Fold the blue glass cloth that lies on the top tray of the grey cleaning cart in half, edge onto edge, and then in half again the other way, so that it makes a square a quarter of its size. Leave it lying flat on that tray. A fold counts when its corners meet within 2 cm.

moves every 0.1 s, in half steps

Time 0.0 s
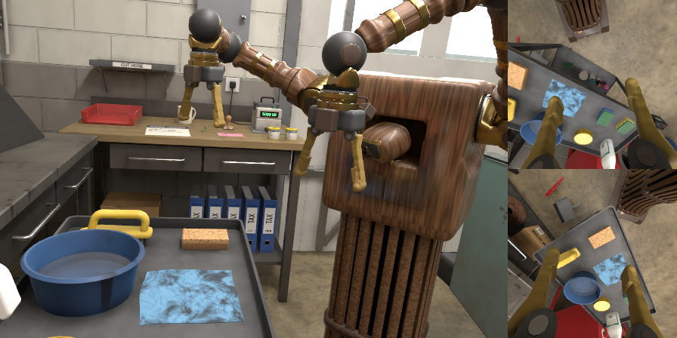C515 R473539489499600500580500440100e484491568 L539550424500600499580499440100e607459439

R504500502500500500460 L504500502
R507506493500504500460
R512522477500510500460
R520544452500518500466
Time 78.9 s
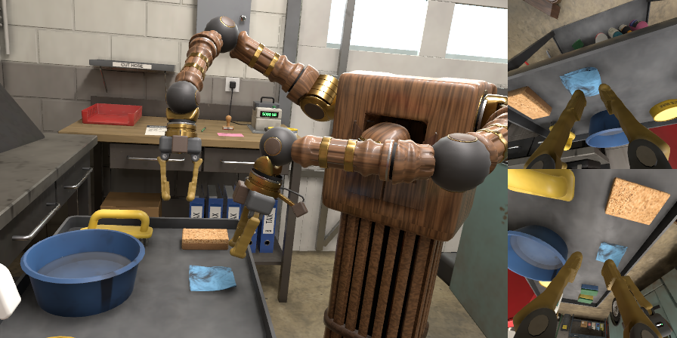C515 R467575458504595470599500511034e482484542 L499592432473596497511500401023e589533416

L491576513502504478500
L497564508
L502550502
L506540499
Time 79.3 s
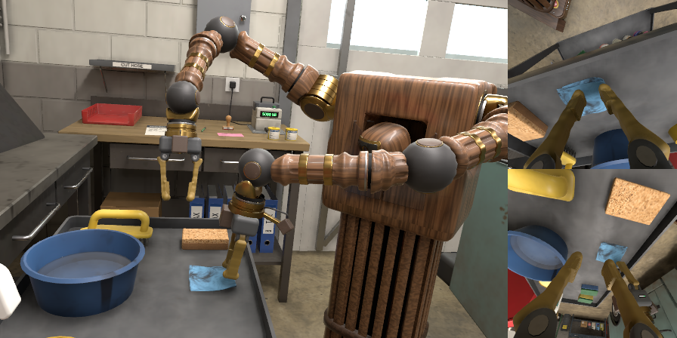C515 R467575458504595470599500511034e482484542 L498604433483599498509500400023e583538426

L506530499
L506522499
hold
hold
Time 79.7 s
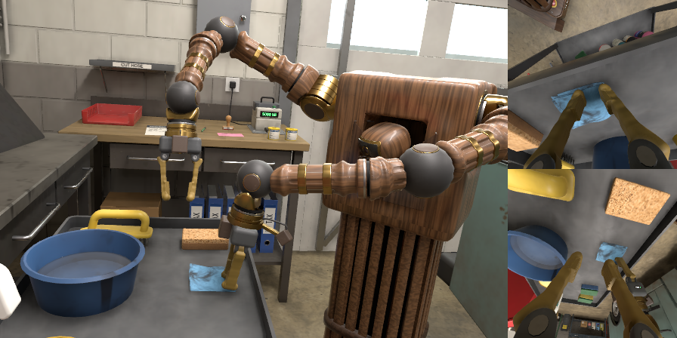C515 R467575458504595470599500511034e482484542 L497608433483599498509500400023e583540427

hold
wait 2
L508486503
L508472503
L508450501499500506500e503492492
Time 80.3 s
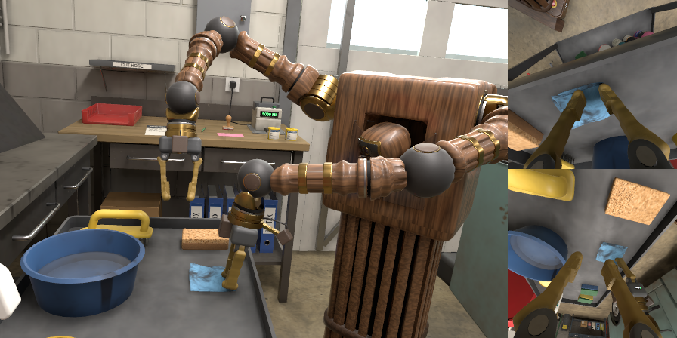C515 R467575458504595470599500511034e482484542 L498607433483599498509500400023e583539426

L510430499499498512500
L514410495498498520500
L521396492498496526500
L525394492497496530500
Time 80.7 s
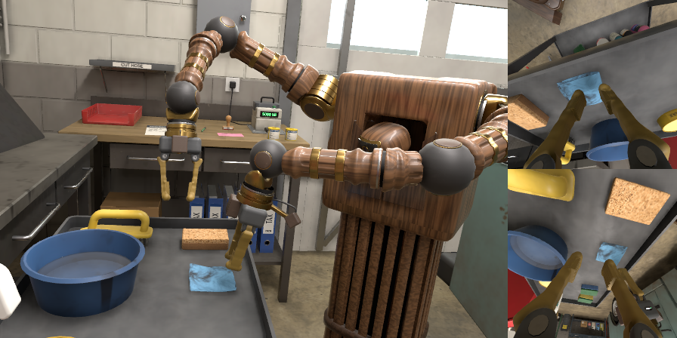C515 R467575458504595470599499511034e482484542 L499595432474597497511500401023e588535417

L529400495497496530500
L527416494498496524500
L520436496498496518500
L514460499499498510500
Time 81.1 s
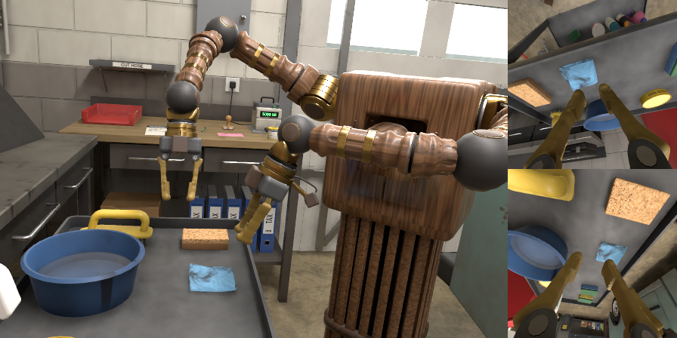C515 R467575458504595470599499511034e482484542 L503581430460592495513500401023e596529408

hold
L506492503500500502500
hold
hold
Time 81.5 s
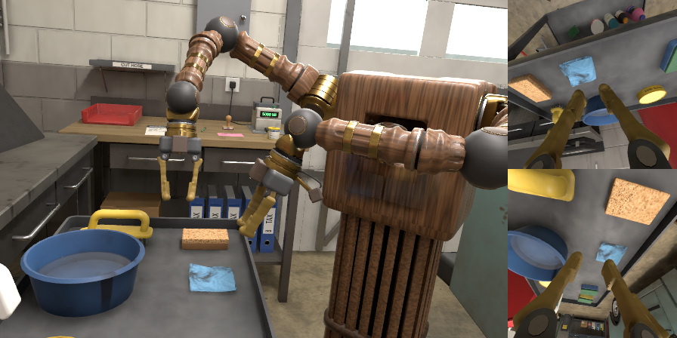C515 R467575458504595470599500511034e482484542 L503578430458591494513500401023e598528406

hold
hold
hold
hold
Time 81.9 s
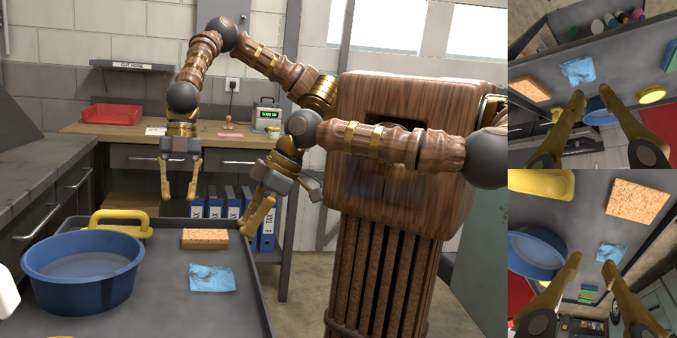C515 R467575458504595470599500511034e482484542 L503578430458591494513500401023e598528406

hold
hold
hold
hold
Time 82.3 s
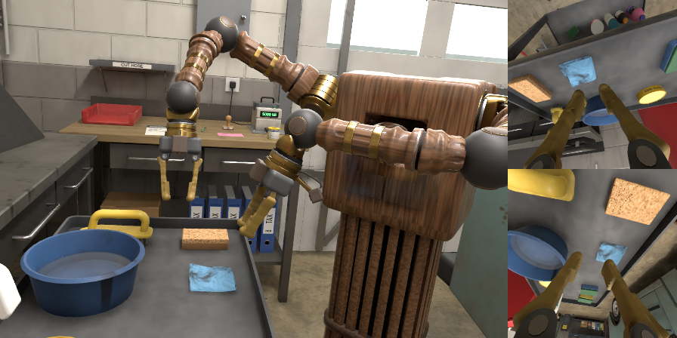C515 R467575458504595470599500511034e482484542 L503578430458591494513500401023e598528406

done
